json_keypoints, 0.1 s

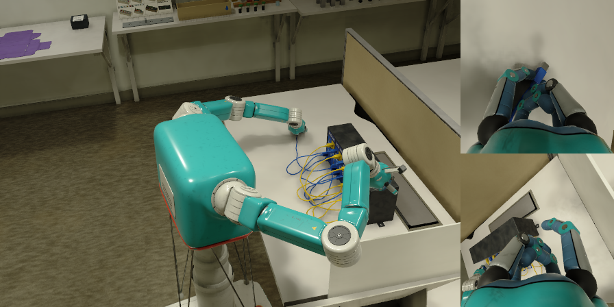R 531 -334 1023, 64 0 -77, -77 0 -64, 0, tips 0 18 95, 18 0 123, 0 -16 67, -18 0 123. L 650 495 724, 39 51 -77, 47 61 64, 0, tips 0 -18 95, 13 0 122, 0 16 67, -12 0 122. Base. Camera -305 -1257 2014, 26 77 -58, 93 -36 -7
{"right": {"points": [454.4, -334.1, 1115.2, 538.9, -334.3, 1029.5, 523.6, -334.4, 1016.7], "thumb": [0.0, 17.9, 95.3], "index": [18.5, 0.0, 123.3], "middle": [0.0, -16.1, 66.8], "ring": [-18.2, 0.0, 123.4]}, "left": {"points": [603.6, 433.5, 816.0, 654.8, 501.0, 730.5, 645.5, 488.8, 717.6], "thumb": [0.0, -17.8, 95.4], "index": [12.7, 0.0, 121.5], "middle": [0.0, 16.1, 66.9], "ring": [-12.3, 0.0, 121.7]}, "base": [0.0, 0.0, 0.000]}

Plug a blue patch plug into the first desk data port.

{"right": {"thumb": [0.0, 23.8, 85.5], "index": [18.3, 0.0, 123.3], "middle": [0.0, -16.0, 75.6], "ring": [-18.1, 0.0, 123.5]}, "left": {"thumb": [0.0, -23.3, 85.1], "index": [-1.9, 0.0, 112.9], "middle": [0.0, 16.2, 75.3], "ring": [2.1, 0.0, 113.0]}}
